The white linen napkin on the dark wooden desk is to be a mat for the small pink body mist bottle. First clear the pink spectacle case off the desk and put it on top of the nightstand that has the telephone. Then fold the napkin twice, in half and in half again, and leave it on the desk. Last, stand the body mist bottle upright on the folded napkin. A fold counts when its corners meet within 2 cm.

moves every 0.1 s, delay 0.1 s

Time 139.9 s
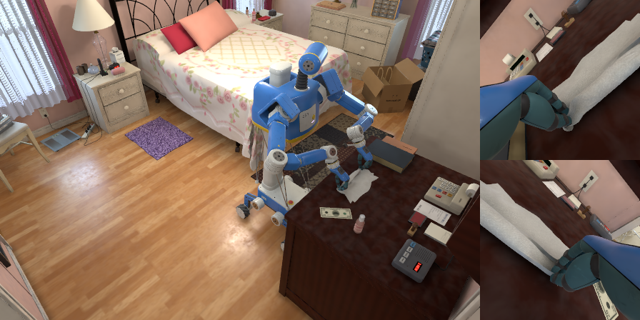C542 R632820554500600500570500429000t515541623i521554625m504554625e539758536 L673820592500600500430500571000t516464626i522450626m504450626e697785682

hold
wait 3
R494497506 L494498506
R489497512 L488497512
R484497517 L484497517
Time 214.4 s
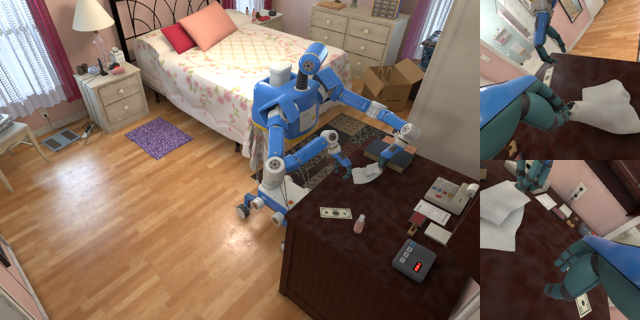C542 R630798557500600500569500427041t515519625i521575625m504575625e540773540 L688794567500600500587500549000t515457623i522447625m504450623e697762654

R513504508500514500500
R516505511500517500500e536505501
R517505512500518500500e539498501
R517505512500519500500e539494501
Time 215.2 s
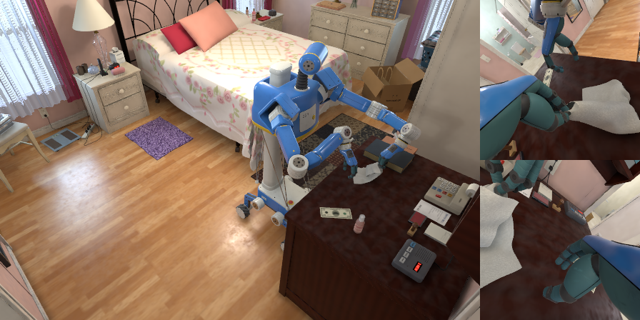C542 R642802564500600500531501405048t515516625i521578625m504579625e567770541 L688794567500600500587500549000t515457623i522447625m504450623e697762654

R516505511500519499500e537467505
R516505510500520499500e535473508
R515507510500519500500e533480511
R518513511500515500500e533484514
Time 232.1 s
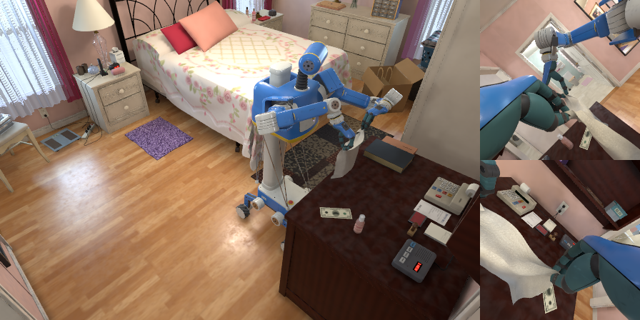C542 R624750555500600500570500428000t515541622i520555624m505555624e527707546 L658746587463585463567552553000t515457623i522447625m504450623e704768678

hold
hold
R499498501
hold
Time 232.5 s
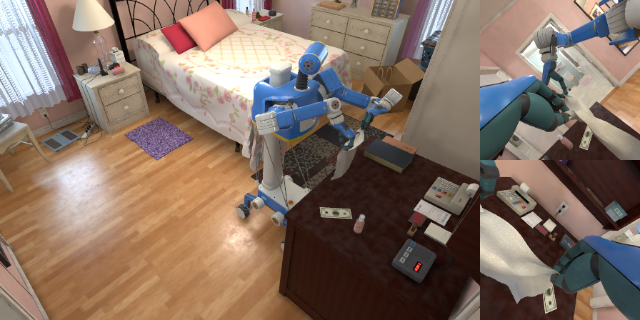C542 R625750555500600500570500428000t515541622i520555624m505555624e527707546 L657746587463585463567552553000t515457623i522447625m504450623e704768678

hold
hold
hold
hold
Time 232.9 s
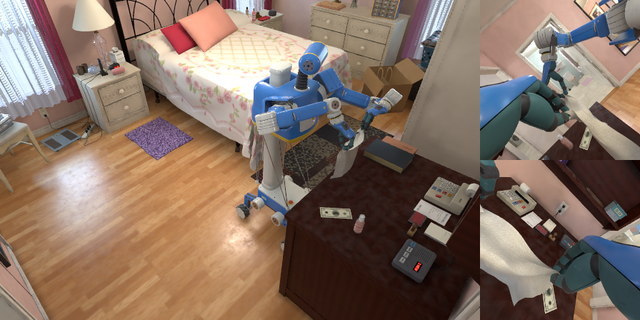C542 R624750555500600500570500428000t515541622i520555624m505555624e527707546 L657746587463585463567552553000t515457623i522447625m504450623e704768678

hold
hold
hold
hold
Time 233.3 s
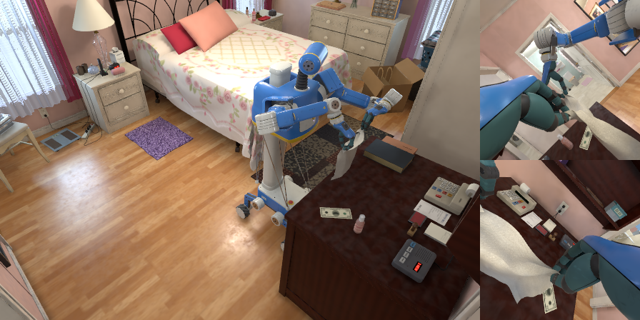C542 R624750555500600500570500428000t515541622i520555624m505555624e527707546 L657746587463585463567552553000t515457623i522447625m504450623e704768678

hold
hold
hold
hold
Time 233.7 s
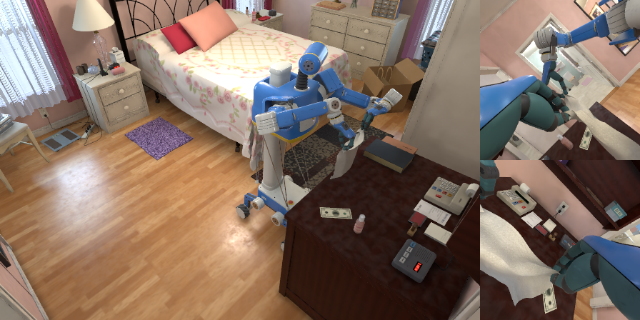C542 R624750555500600500570500428000t515541622i520555624m505555624e527707546 L657746587463585463567552553000t515457623i522447625m504450623e704768678

hold
hold
hold
hold
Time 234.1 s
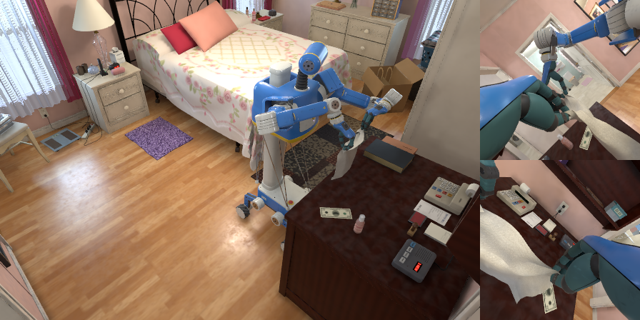C542 R624750554500600500570500428000t515541622i520555624m505555624e527707546 L657746587463585463567552553000t515457623i522447625m504450623e704768678

hold
hold
hold
hold
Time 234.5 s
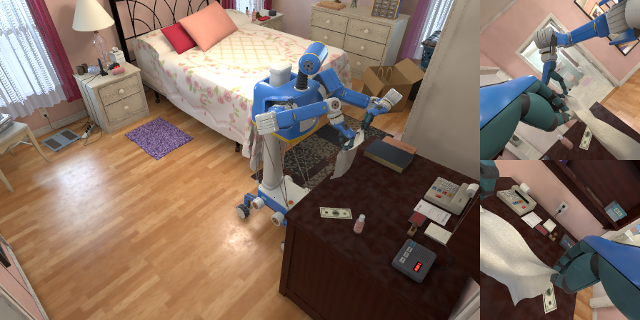C542 R624750555500600500570500428000t515541622i520555624m505555624e527707546 L657746587463585463567552553000t515457623i522447625m504450623e704768678

hold
hold
hold
hold
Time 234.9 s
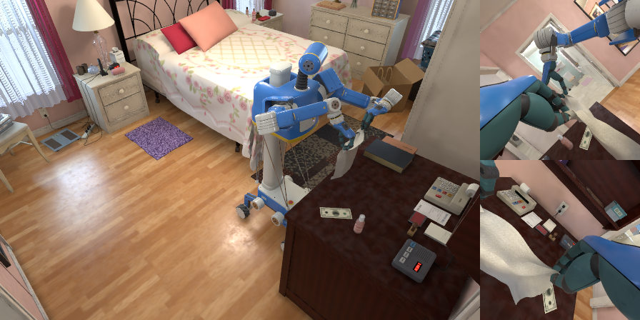C542 R624750555500600500570500428000t515541622i520555624m505555624e527707546 L657746587463585463567552553000t515457623i522447625m504450623e704768678

hold
hold
hold
hold
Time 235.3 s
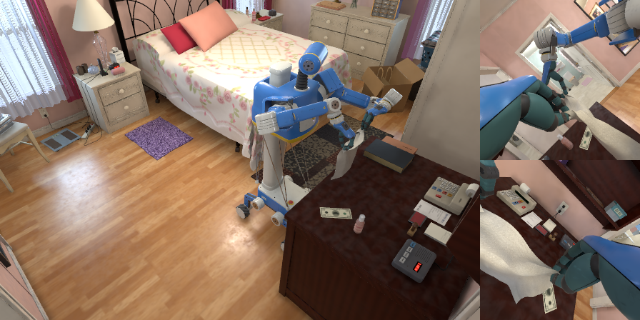C542 R624750555500600500570500428000t515541622i520555624m505555624e527707546 L657746587463585463567552553000t515457623i522447625m504450623e704768678

hold
hold
hold
R501506499 L503507499
R503516496 L507516497
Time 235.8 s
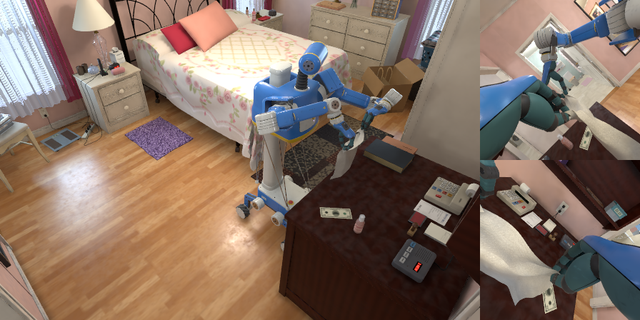C542 R624750555500600500570500428000t515541622i520555624m505555624e527707546 L657746587463585463567552553000t515457623i522447625m504450623e704768678

R507528492 L511528493
R511535489 L515536489
R514538486 L518540486502498501500e494516503
R515538484 L519539484503495501500
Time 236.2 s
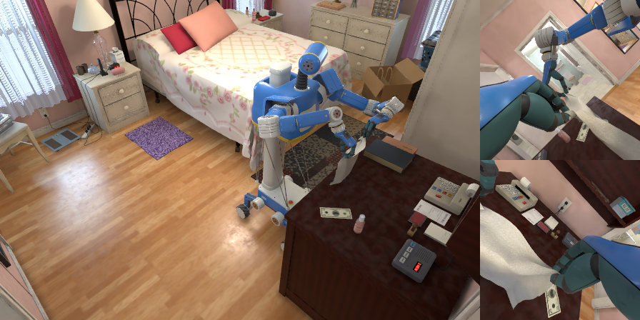C542 R628762551500600500570500428000t515541622i520555624m505555624e529711544 L662758583462585463566552553000t515457623i522447625m504450623e702774679

R516538484 L519538482503493502500
R516537484e517515491 L519537481503493502500
R517537482e519514492 L520538481503493502500
R519536481 L520537480503493501500
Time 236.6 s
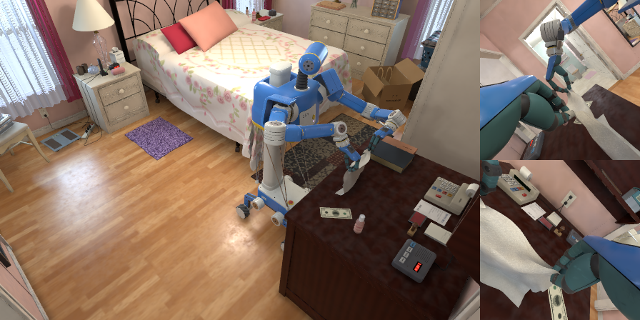C542 R635778543500600500570500428000t515541622i520555624m505555624e536717540 L671775575463586464560551562000t515457623i522447625m504450623e699780679

R519535481 L520536480504493501500
R519534481 L520535480504493502500
R519534480 L520535479503492502500
R520533480 L521535479503492502500
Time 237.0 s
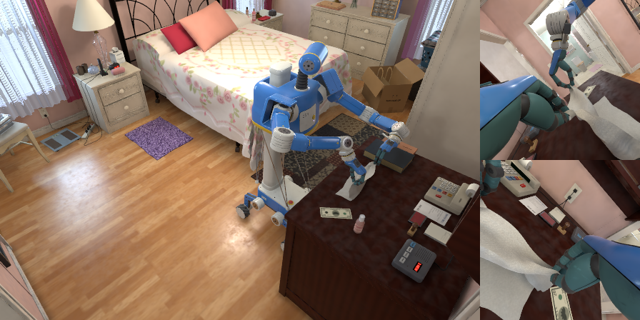C542 R642792536500600500570500428000t515541622i520555624m505555624e544724537 L678789568464587465553550569000t515457623i522447625m504450623e696784675

R521532480 L521535479504492502500
R521532479e526517498 L522535478504492502500
R522530477e525518499 L522533477503492501500
R524528476e526520500 L524531476503493501500
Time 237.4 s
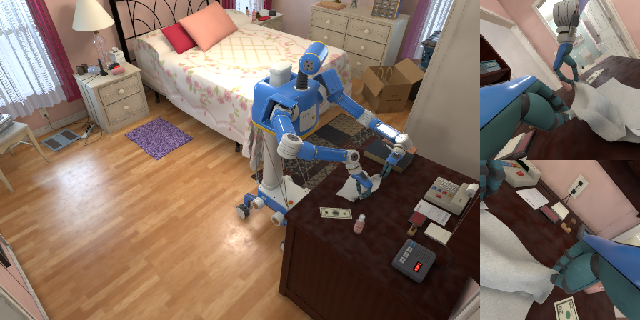C542 R652808526500600500570500428000t515541622i520555624m505555624e553732535 L688806557465587466542547578000t515457623i522447625m504450623e693786669

R524525476e528519502 L525527475
R524520476e528517503 L525523475e487480454
R520514480 L520518480e486474455
R515508485 L515510486e486469459
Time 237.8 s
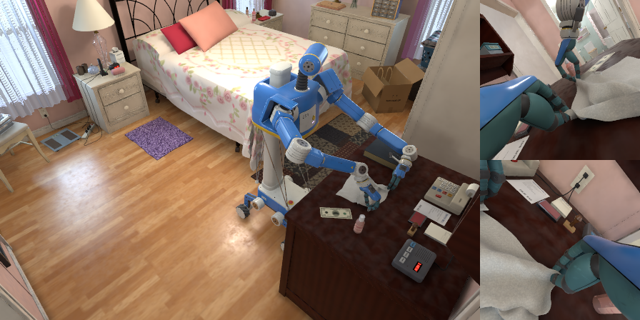C542 R662818516500600500570500428000t515541622i520555624m505555624e564740535 L699817547465588466538546580000t515457623i522447625m504450623e688783654

R506505493 L507507494
hold
hold
hold
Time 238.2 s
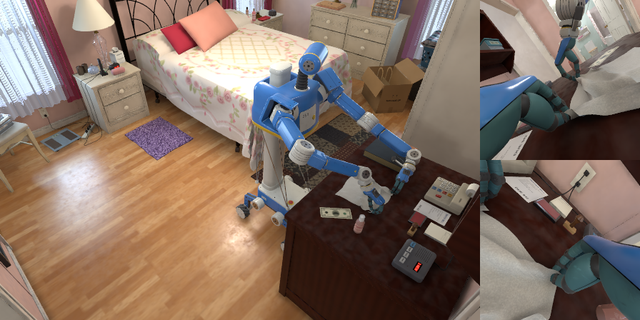C542 R665820513500600500570500428000t515541622i520555624m505555624e568742536 L701820543466588466538546580000t515457623i522447625m504450623e684774643

hold
hold
R500498501
L498498503
hold
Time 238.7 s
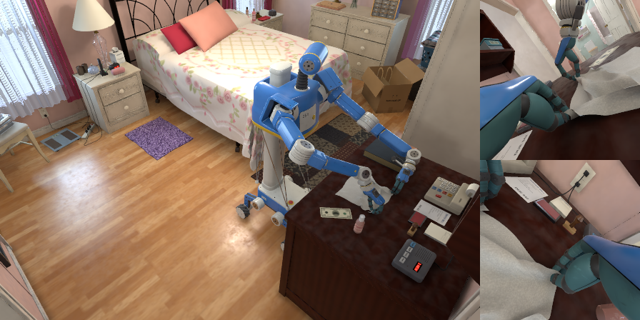C542 R665820513500600500570500428000t515541622i520555624m505555624e568742536 L702820544466588466538546580000t515457623i522447625m504450623e684774643

L499498503
hold
hold
R500498500 L500497504
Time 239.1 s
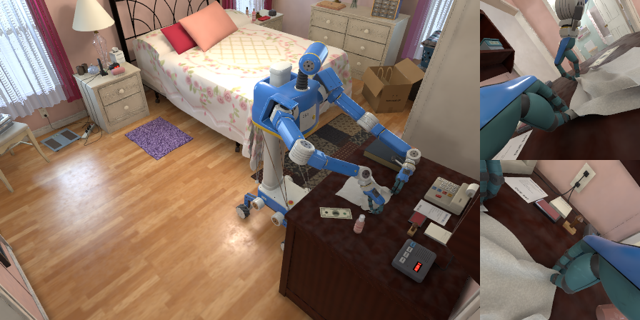C542 R665820513500600500570500428000t515541622i520555624m505555624e568742536 L702820544466588466538546580000t515457623i522447625m504450623e685775644

R501498499 L502496507t501496498i499504498m500496501
R503498499 L505496510t501509501i499492500m500487502
R504498498 L506497512t500520502i499483500m500479502
R505497497 L506496513t501522502i500481500
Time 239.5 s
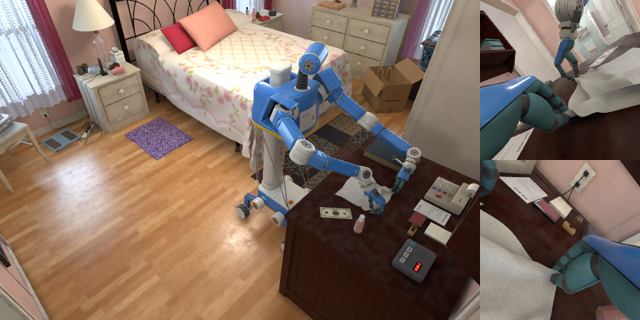C542 R665820512500600500570500428000t515541622i520555624m505555624e569742536 L703819546466588466538546580003t515461623i521443625m504442624e686776646

R505497496 L506495514t500515501i500487500m500489500
R505497496 L506492515502497500500t500506500i500495500m500496500
R504497495 L507487516504495500500
R504497496 L506481520506491500500
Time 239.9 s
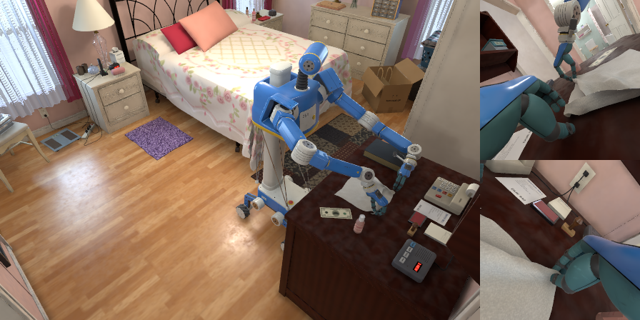C542 R668820510500600500570500428000t515541622i520555624m505555624e571743537 L706817551467588467536544582036t515479624i521427625m504428625e689779653

R503497497 L505475522508489500500
R502497499 L503477520507490500500
R501497500 L502482515505492500500
L500490508
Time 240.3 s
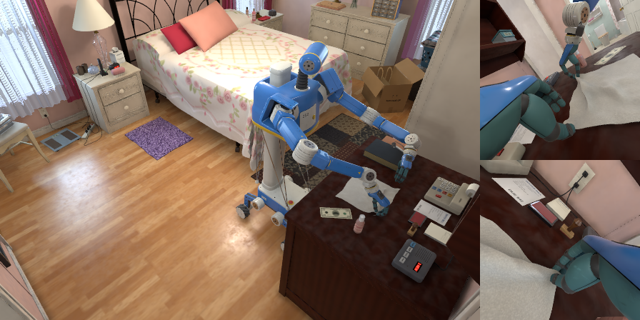C542 R669819509500600500570500428000t515541622i520555624m505555624e572743537 L708809559471592472524536590036t515479624i521427625m504428625e695780666

R500499499 L500495503
L499498500500500500500
hold
hold
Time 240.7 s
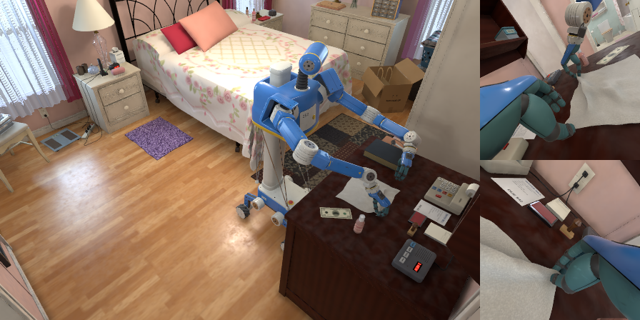C542 R669819508500600500570500428000t515541622i520555624m505555624e573743537 L709808560472592472522534591036t515479624i521427625m504428625e697780670

R499497501m500498499 L498496502502498500500t500505500i500495500m500495500
R500496500t501503499i500499499m500503500 L497493504503495499500t500506500i500494500m500494500e506494507
R501495500t500488501i501512501m499514501 L496489506505491498500
R501495500t500477502i501521501m500518501 L494486507507487498500
